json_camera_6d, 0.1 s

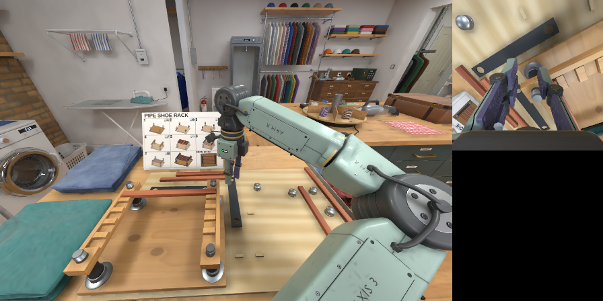R 16 85 502, 0 85 52, -46 46 -76, 28. Base. Camera 510, 0 -85 -52
{"arm": {"position": [0.016, 0.085, 0.502], "rotation": [0.886, 0.244, -0.395, -0.464, 0.462, -0.755], "gripper": 0.028}, "base": [0.000, 0.000, 0.000]}

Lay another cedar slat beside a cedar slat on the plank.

{"arm": {"position": [0.073, 0.092, 0.515], "rotation": [0.813, 0.303, -0.497, -0.582, 0.425, -0.693], "gripper": 0.028}, "base": [0.000, 0.000, 0.000]}
